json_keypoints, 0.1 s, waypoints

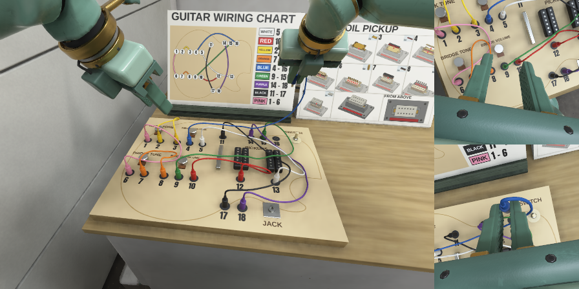R 658 -179 204, 57 -6 -82, -11 -99 0, 10. L 518 107 219, 41 -30 -86, -59 -80 0, 33. Base. Head 0 41. Camera 191 0 407, 75 0 -66, 0 -100 0
{"right": {"points": [589.4, -171.1, 302.8, 659.4, -163.6, 204.4, 656.2, -193.6, 204.5]}, "left": {"points": [469.4, 142.9, 323.0, 502.6, 85.9, 219.3, 534.1, 128.6, 219.5]}, "base": [0.0, 0.0, 0.000], "head": [0.001, 0.717]}

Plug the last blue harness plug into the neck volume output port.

{"right": {"points": [592.1, -172.1, 290.5, 661.3, -164.5, 192.2, 660.6, -184.8, 192.2]}, "left": {"points": [469.5, 142.1, 322.7, 503.1, 85.5, 218.9, 534.1, 128.6, 219.0]}, "base": [0.0, 0.6, 0.000], "head": [-0.001, 0.716]}
